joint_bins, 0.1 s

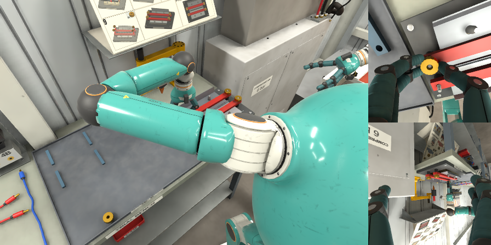R joints 13 58 27 119 110 -80 -138, 397 -283 152, 26 79 -56, -95 31 0, 126, tips 0 -75 146, 12 74 147, -12 74 147. L joints 84 82 -64 124 -91 83 -28, 418 262 71, 0 0 -100, 0 -100 0, 21, tips 0 21 145, 12 -17 146, -12 -17 146. Torso joints 413. Base. Camera -146 431 683, 64 -20 -74, -29 -96 0

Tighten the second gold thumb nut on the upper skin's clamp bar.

127 127 126 127 127 128 127 255 128 128 128 128 128 128 128 128 128 130 127 123 127 127 126 88 12 128 128 128 128 128 128 128 128 128 130 128 128 128
